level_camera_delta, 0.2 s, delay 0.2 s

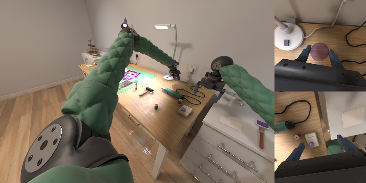R 442 365 477, 0 100 0, 66 0 -75, 110. L 424 442 911, 49 83 28, 50 0 -87, 60. Camera 521, 0 56 83, 100 1 0

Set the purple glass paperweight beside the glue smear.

R501501501500500500500 L500490501500500500490
